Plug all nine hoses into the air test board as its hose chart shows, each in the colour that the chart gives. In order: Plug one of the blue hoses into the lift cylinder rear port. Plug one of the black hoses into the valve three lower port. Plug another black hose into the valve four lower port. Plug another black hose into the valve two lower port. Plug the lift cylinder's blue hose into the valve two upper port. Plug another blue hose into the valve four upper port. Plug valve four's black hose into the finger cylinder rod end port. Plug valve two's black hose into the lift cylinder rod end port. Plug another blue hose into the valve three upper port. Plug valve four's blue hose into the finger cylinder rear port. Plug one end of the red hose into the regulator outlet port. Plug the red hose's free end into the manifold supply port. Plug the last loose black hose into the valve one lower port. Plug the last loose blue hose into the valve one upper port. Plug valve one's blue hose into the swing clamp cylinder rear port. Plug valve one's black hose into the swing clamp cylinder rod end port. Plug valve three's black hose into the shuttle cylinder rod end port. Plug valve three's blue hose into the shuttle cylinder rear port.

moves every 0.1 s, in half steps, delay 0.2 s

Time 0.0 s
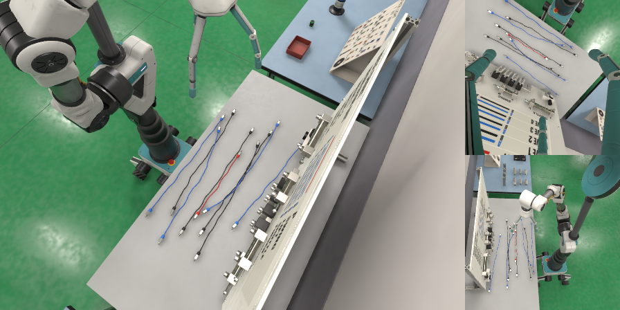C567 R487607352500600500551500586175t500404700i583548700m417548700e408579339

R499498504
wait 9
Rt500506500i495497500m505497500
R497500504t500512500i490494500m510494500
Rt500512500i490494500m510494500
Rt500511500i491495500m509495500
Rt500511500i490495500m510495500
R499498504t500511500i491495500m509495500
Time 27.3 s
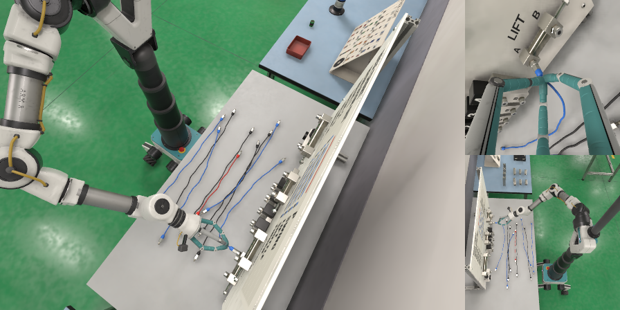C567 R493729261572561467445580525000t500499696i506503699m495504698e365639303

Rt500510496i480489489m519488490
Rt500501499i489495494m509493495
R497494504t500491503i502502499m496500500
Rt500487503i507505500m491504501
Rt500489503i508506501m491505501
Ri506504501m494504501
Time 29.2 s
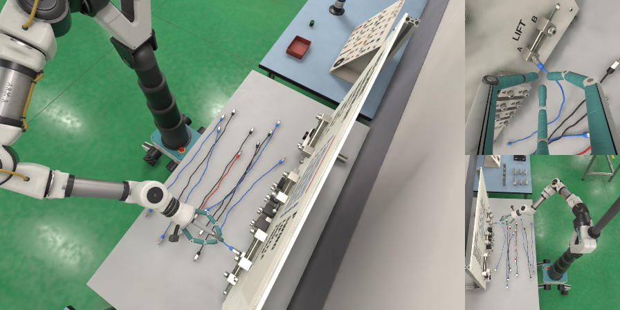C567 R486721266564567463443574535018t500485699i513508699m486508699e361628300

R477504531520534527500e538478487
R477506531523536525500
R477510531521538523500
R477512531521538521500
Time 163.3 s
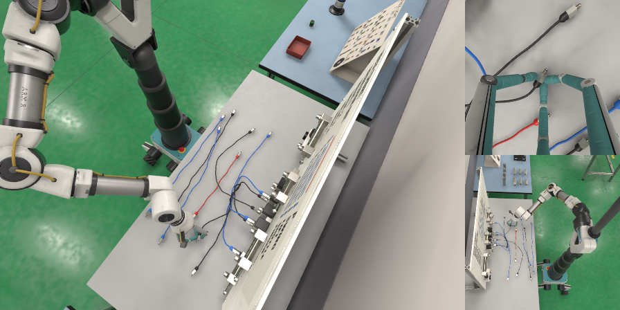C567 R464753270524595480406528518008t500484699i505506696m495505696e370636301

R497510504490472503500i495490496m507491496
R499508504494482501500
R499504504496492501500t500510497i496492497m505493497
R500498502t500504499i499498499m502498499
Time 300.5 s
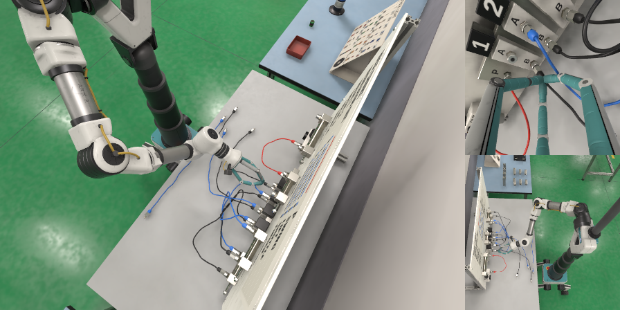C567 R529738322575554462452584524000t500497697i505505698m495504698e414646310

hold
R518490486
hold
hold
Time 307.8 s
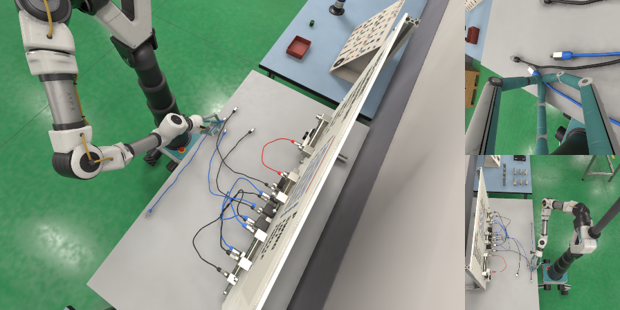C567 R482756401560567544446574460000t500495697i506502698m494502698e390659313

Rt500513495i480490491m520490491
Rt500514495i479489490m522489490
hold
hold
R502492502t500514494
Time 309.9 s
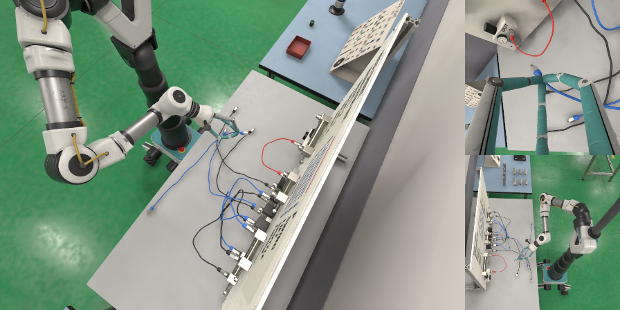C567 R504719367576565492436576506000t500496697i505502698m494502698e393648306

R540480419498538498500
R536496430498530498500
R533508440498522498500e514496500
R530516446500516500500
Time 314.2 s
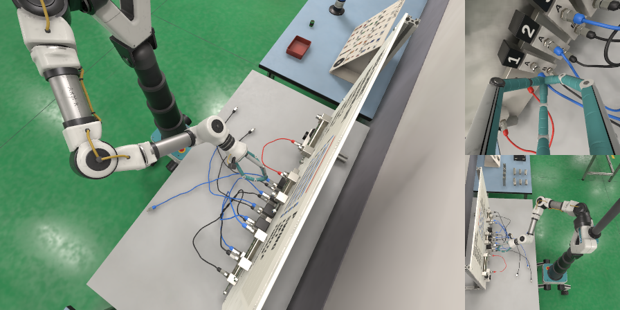C567 R531723321570560460448580530000t500499696i504506698m495505698e406649310

hold
hold
R509492493
R505494497
R498496502
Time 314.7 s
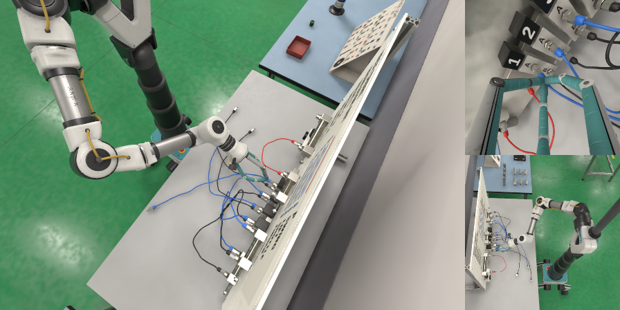C567 R531723321570560461448580530000t500499696i504507698m495506698e406649310

R493498505
R489498508
R486500510
hold
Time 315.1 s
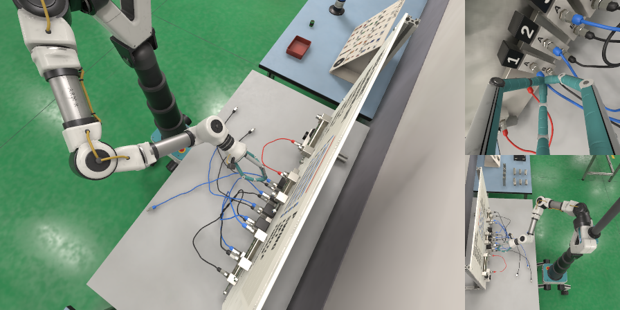C567 R530724322570560460448580530000t500499696i504506698m495504698e406650310

hold
hold
Rm522488489
hold
hold
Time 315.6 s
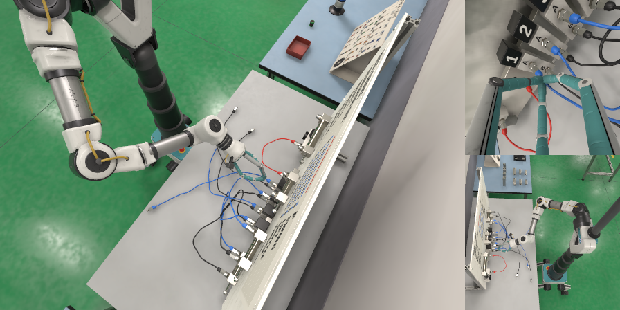C567 R529724322570559460449581529000t500497697i504504698m495502698e404650310

Rt500511496i482489491m519490490
R497496506t500502499i493495496m509496495
R499496504t500492502i505502500m497503500
Rt500488503i509504502m492505501
Ri509505502m492506502
Rm494504501
Rt500499500i501501500m498501500
hold
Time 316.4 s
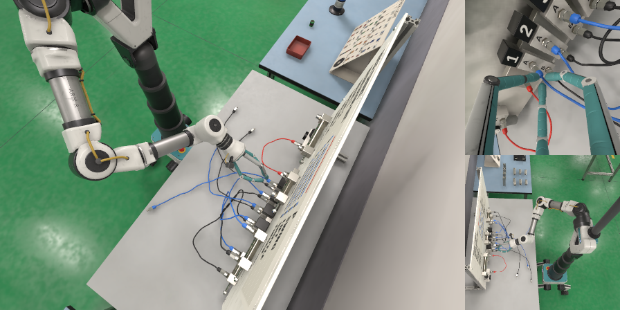C567 R529724322570559460449581529016t500485699i512507699m488507699e404650310

Rm501500500
hold
R497496504
R493490507
R480480513500502500500e490488488
R464468523500504500500
R443464534502510500500
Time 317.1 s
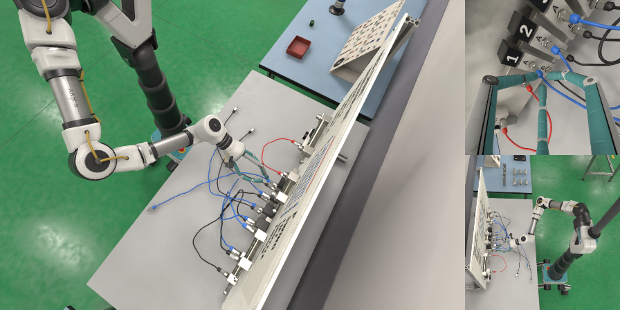C567 R528723322570559460449581529019t500484700i514508700m487508699e404650310

R419466545502520500500
R400474550504528501500
R387482554504534503500
R383492544506538503500
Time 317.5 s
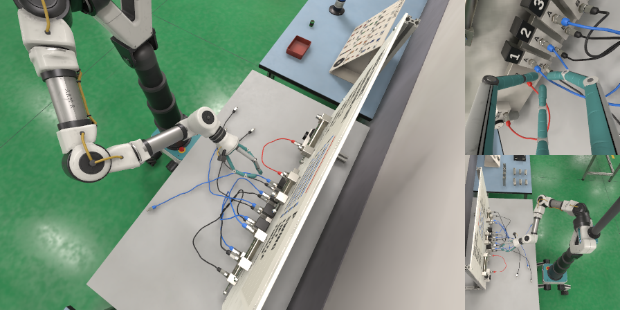C567 R520719327568559457450580532019t500484700i514508700m487508699e401649308

R383506528508542503500
R386520508509546505500e465532519
R390532494511546506500e462526515
R393538485511548506500
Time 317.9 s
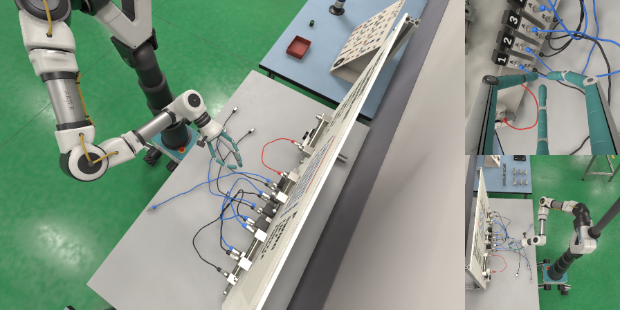C567 R501717333558562447457578545019t500484700i514508700m487508699e395655311

R396542481513548506500
R396542479513548506500
R396542477513546508500
R396542477513546508500
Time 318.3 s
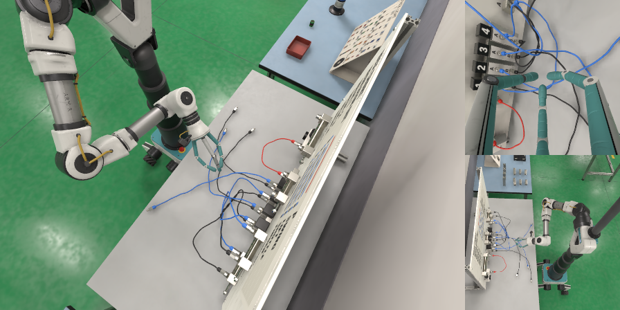C567 R482724331540568438469573560019t500484700i514508700m487508699e389660314

R398540475511548506500
R405540474509548505500
R412538469507548505500
R420534466505548505500
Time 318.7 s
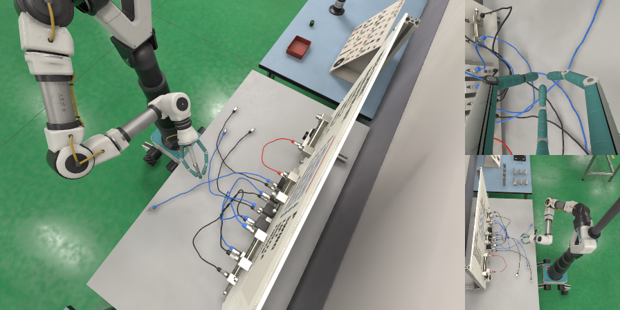C567 R464731326521574436484567572019t500484700i514508700m487508699e381662316

R427532463502548502500
R429532461500550502500
R429532459500550502500e475498503
R431530460500550502500
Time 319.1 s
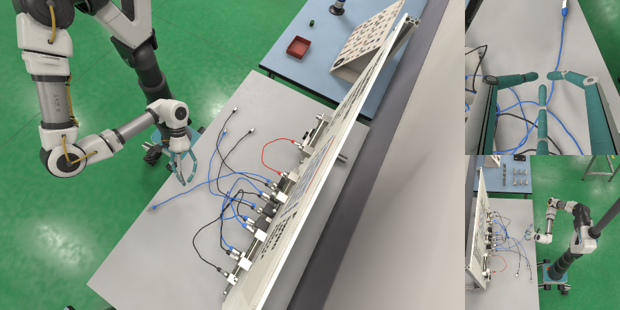C567 R448738321502576436503564577019t500484700i514508700m487508699e375664318

R435528458499548504500
R439526459497546504500
R445522462497546506500
R454516467497540506500
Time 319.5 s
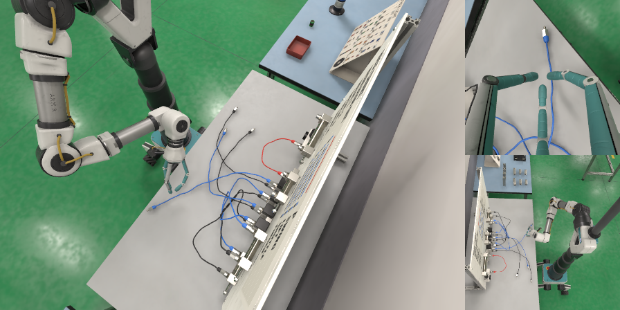C567 R436743314483576438523565573019t500484700i514508700m487508699e371664319

R467510477497532504500
R480506485498520502500
R489502494
hold
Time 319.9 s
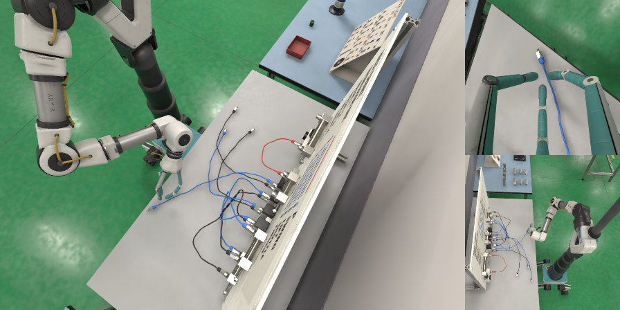C567 R427747308467575443538566565019t500484700i514508700m487508699e370665320

R498498502
hold
hold
R498504498498502502500t500499500m499500500
R495510491498504502500
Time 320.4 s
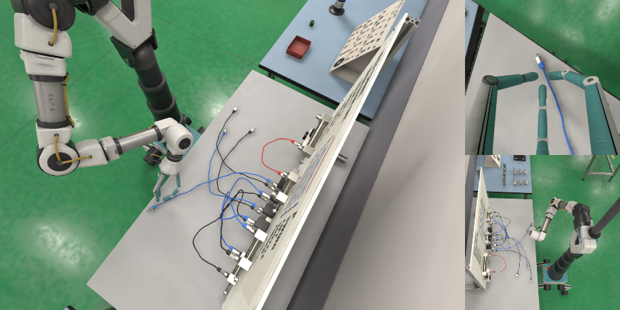C567 R425747307464574444540567562019t500484700i514508700m487508699e370665320

R490518482495506503500
R487524476495508505500
R485528476493508505500
R487528480493508503500
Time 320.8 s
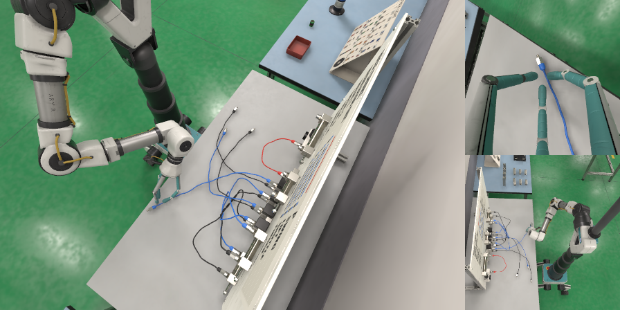C567 R424749305462573443541568561020t500484700i514508700m486508700e370666320

R492524487
R495518495
R498510500
R500506502t500503500i497498500m503499500
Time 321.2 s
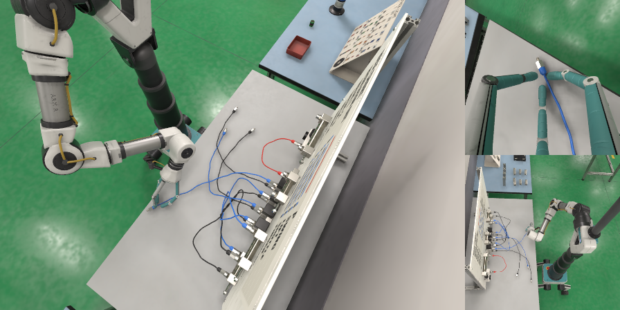C567 R422754301458571443542571557020t500484700i514508700m486508700e372667321

R500504502500500500500t500505500i496498500m504498500
R500504502t500505500i496498500m504498500
R498504502t500501500i499501500m500501500
Rt500505498i493497498m507498498
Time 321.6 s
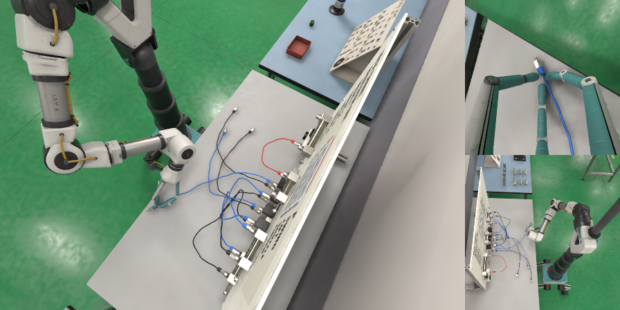C567 R422755301458570443542571557012t500487700i510505699m489505699e372668322

R498502502t500512495i485493494m515493494
Rt500514495i483492493m517492493
Rt500515494i479489490m521489490
hold
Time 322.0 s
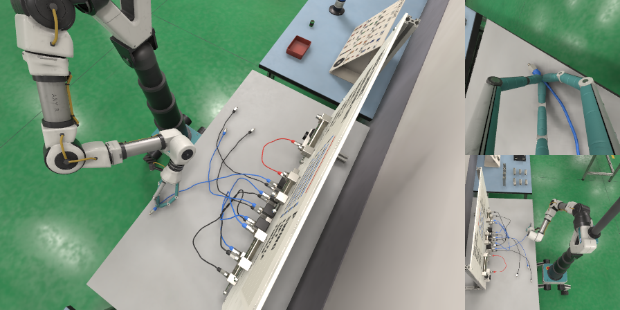C567 R422756301458571443542571557000t500494697i506502698m494502698e372668322

Ri479489490
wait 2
R502492502t500514495
R502488502500496500500
R505478507500488500500
R509470509498480500500
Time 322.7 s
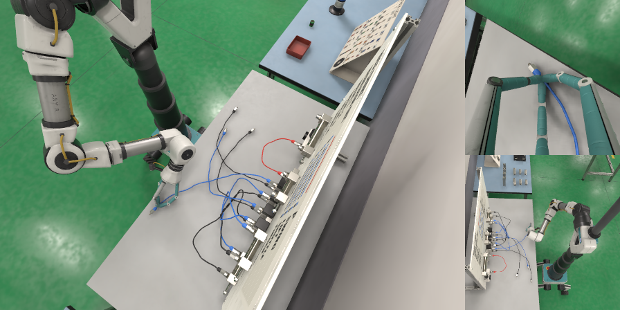C567 R422756301458571443542571557000t500495697i505502698m494502697e372668322

R516464514498468500500
R522460517498460500500
R529452522496456499500
R536444527496454499500
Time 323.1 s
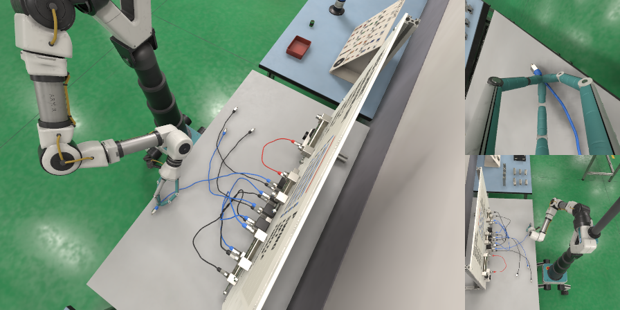C567 R424752302466570438535571561000t500495697i505502698m494502697e370666320

R546436531496452499500
R550430533496452499500
R555426536498452500500
R555424536498452500500e502468474
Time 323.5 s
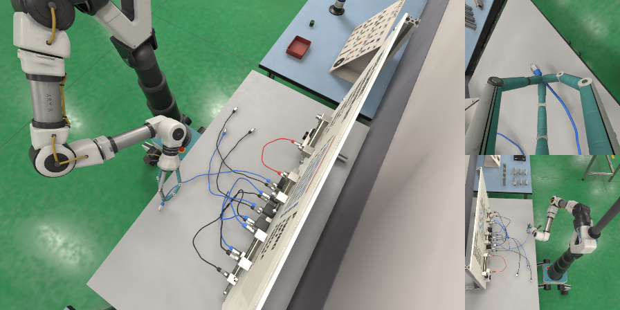C567 R432743306484569430518572567000t500495697i505502698m494502697e368662318

R556424534496452499500e504466472
R558424535496452499500
R562422535496454499500
R568422536496454499500
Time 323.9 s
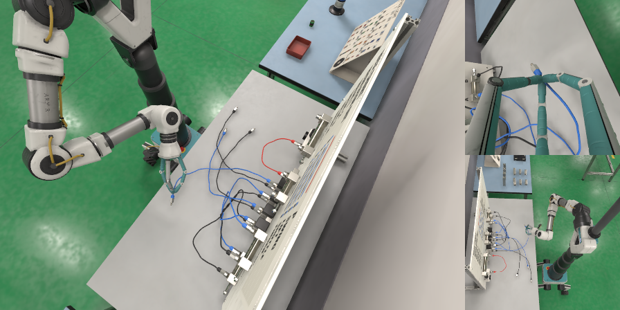C567 R442730311504568427499573568000t500495697i505502698m494502697e369658314

R577420537496454499500
R585420539498454500500
R590420537498454500500
R594420538498454500500
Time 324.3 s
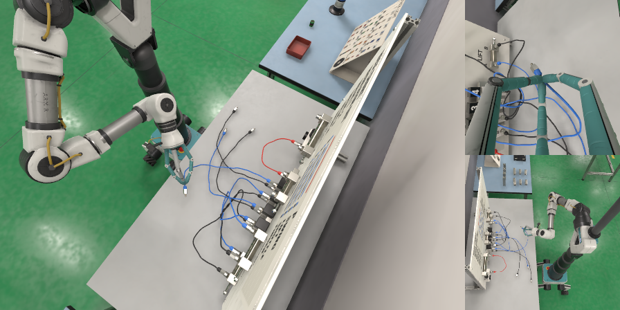C567 R455718316523567429481574564000t500495697i505502698m494502697e371654311

R594420538496454499500
R594420538496454497500
R592422535496456497500
R590426533498458498500
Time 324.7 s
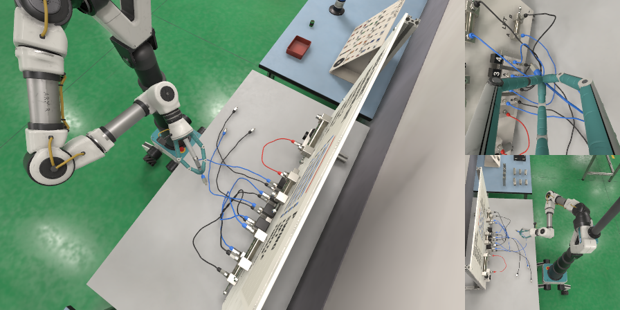C567 R472705322540566437465575557000t500495697i505503698m494502697e377651307

R585440524498464500500
R578456517498470500500e527466482
R572472508498478500500
R566482501500482498500
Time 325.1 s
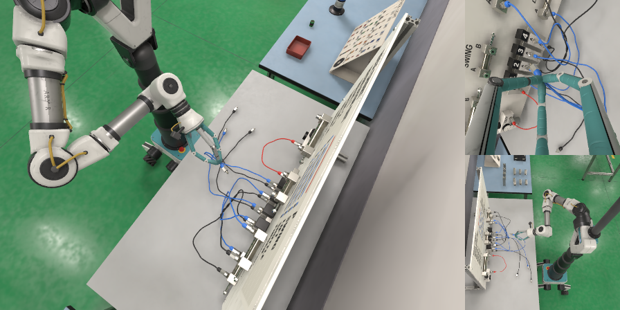C567 R487694327554565447454576546000t500495697i505502698m494502697e383646304

R563490497500486498500
R561492495500486500500t500514495
R561492495498486500500
R561492495498486500500m521489491
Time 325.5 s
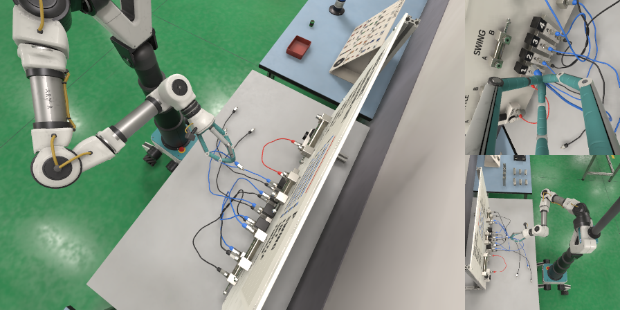C567 R499692327559565452450576541000t500495697i505503698m494502697e388643303

R561492495500488498500i479488490
R561494495500488498500
R561492497500488500500t500514494m521489490
R561492497498486500500
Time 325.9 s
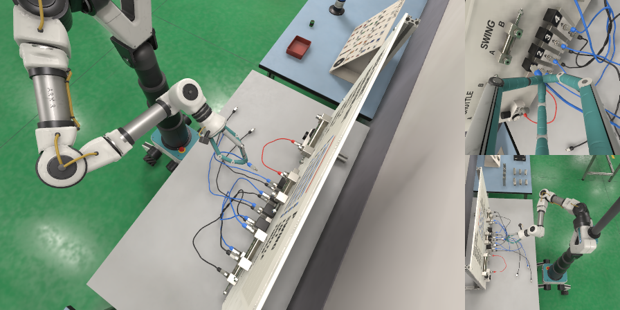C567 R509691326563565456447576537000t500496697i505503698m494502698e393641302

R559492496498488500500
R555492496500488500500
R545494498500490500500
R533496499
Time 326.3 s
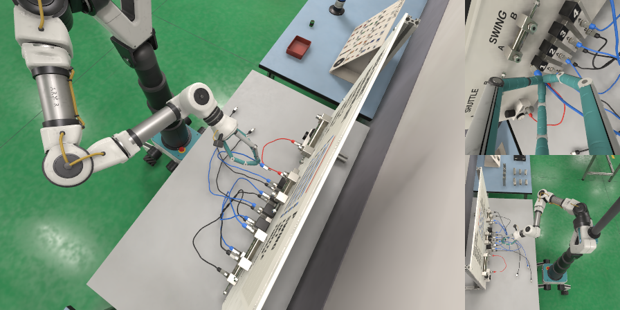C567 R520690325566564460445577533000t500496697i505503698m494502698e398640302

hold
R508496501500498498500
hold
hold
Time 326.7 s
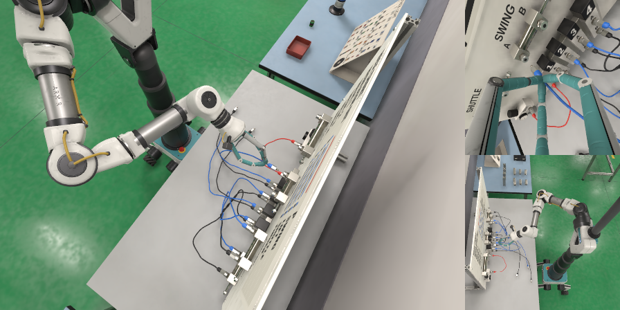C567 R525690325567565463443576531000t500496697i505503698m494502698e401639303

hold
hold
hold
R497498506
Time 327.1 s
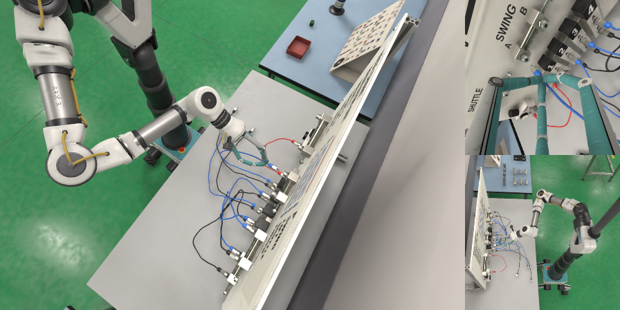C567 R525689325567564463444577531000t500496697i505503698m494502698e401639303

hold
hold
R499498504
hold
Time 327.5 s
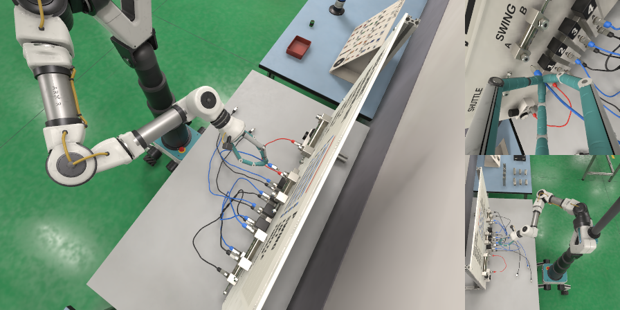C567 R525690325567564463444577531000t500496697i505503698m494502698e401639303

hold
R505494497
R509490491
R514486486
R516488486
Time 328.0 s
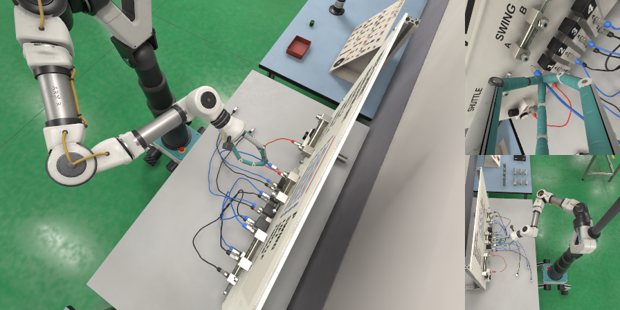C567 R525690325567564463444577531000t500496697i505503698m494502698e401639303

R518492488498502500500
R519496493496504497500
R518500499495506493500
R514502502494510489500
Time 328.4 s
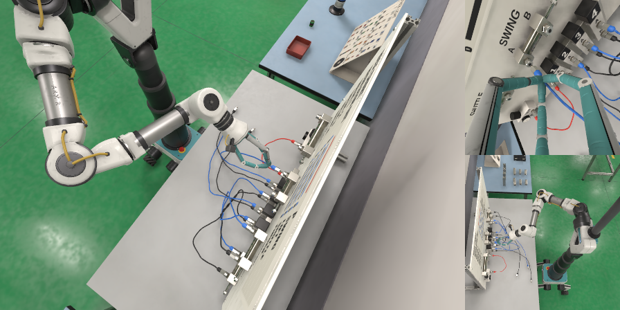C567 R528688322567564463444577531000t500496697i505503698m494502698e402637302

R510502501
R506502501495506493500
hold
R504498499
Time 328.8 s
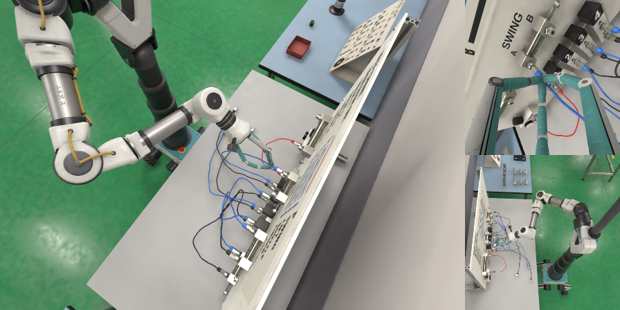C567 R530688322568560459448580531000t500496697i505503698m494503698e404640304

hold
hold
R509496495
R511496492
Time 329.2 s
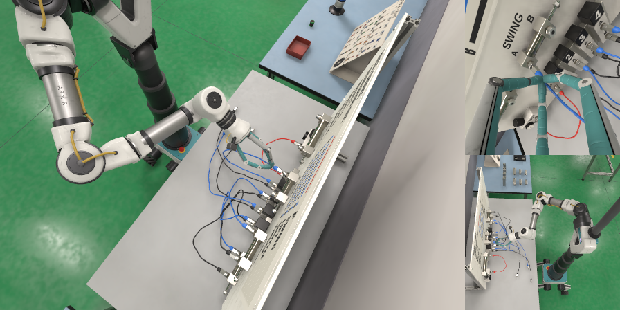C567 R530688322569559457450581531000t500496697i505503698m494503698e404641305

R516494488
R520494487
R522492485
R525490483
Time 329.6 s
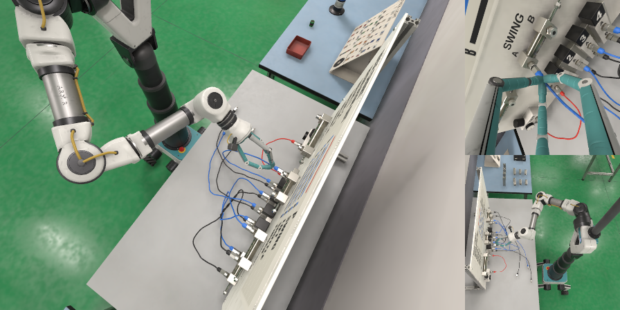C567 R531688321569559457450581531000t500497697i505504698m494503698e405641305

R525490481
R525490481m521486490
hold
hold
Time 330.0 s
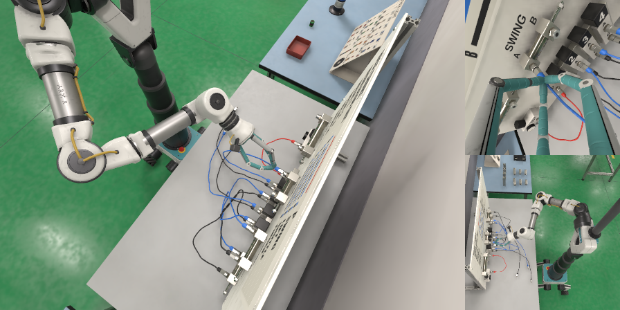C567 R532688320568559458449580531000t500499696i505506698m495505698e406640305

Rt500510496
R516494488
Rt500493504i504498501m496499502
Rt500496504
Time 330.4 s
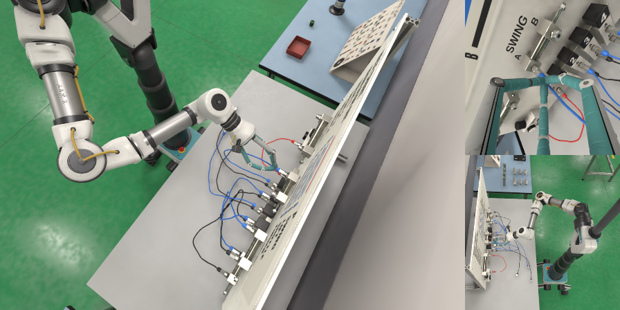C567 R533687320568560458449580531000t500500696i505507698m495507698e407640304

R511496492t500498503
R502500498t500497503i502497500
R493504505t500496504
R487504508t500497504
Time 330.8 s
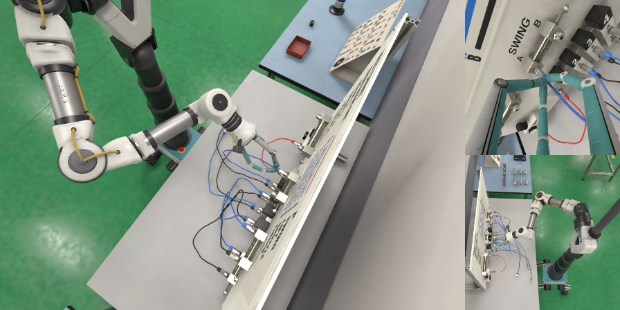C567 R534687319569559458450581531006t500504696i509508700m490507700e407640304

R482504514t500498501i494495498m507495498
R480502515t500507496i484490493m517490493
R482502514t500516492i475486489m525486488
R488500510t500518492i476487489m525486488
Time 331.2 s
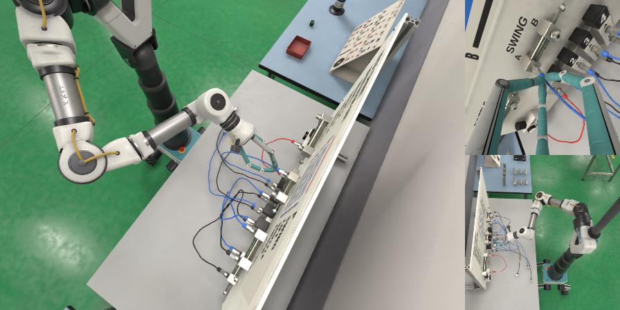C567 R532688320569559457450581531001t500500699i509505699m491505700e406640304

hold
Rt500516493
Rt500515493
Rt500513494i479489490m522488489
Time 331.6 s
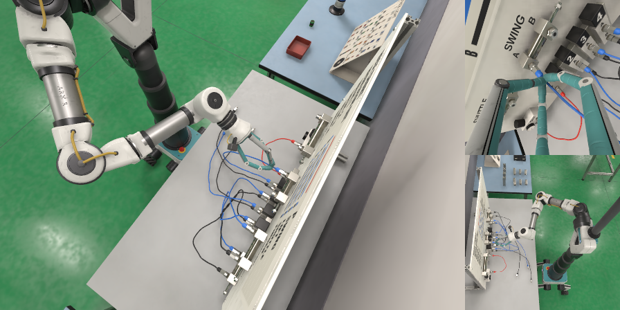C567 R531688321569559457450581531000t500503698i507503699m493503699e404641304

R502496502t500502498i488494495m512494495
Rt500488501i501502499m499501499
R504496501t500483502i506505501m494504501
Rt500485502
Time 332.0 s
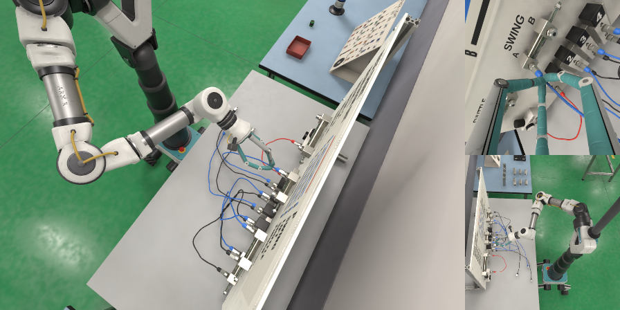C567 R531688321569559457450581531000t500501698i508503699m493503699e404641304

hold
Rt500498500
hold
Rm500501500
